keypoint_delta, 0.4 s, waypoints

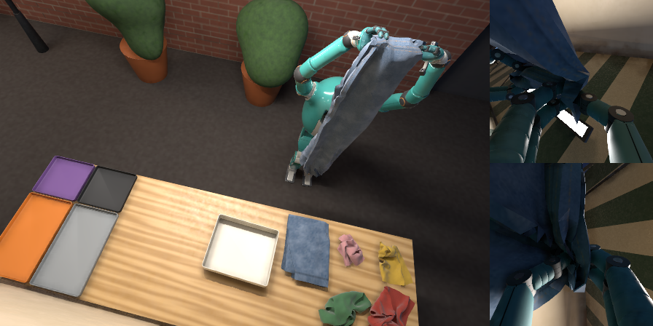R 534 617 871, 9 -59 -80, 13 -79 60, 1, tips 0 -9 143, 12 10 148, -12 10 149. L 670 617 839, -80 -47 -37, 58 -47 -66, 0, tips 0 7 144, 12 -8 146, -12 -4 146. Base. Camera 2483, 5 87 48, 100 -5 0

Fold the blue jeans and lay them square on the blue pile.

R498499500502497502501504497t500522489i500476487m500475487 L499500500500500500500500500t500478487i500518491m500519490 B498510500
